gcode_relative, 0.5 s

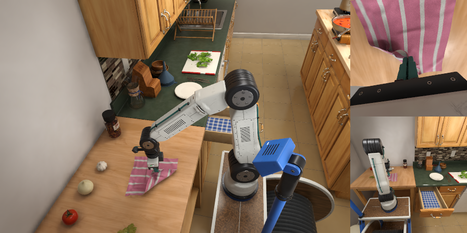R 642 51 982, 0 0 -100, 26 -97 0, 2. Camera 305 666 1924, 24 -71 -66, -96 -26 -8

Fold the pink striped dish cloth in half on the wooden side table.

G91 G1 X-5.9 Y-44.9 Z-7.4 A0.5 B-0.2 C-15.4 S0.0
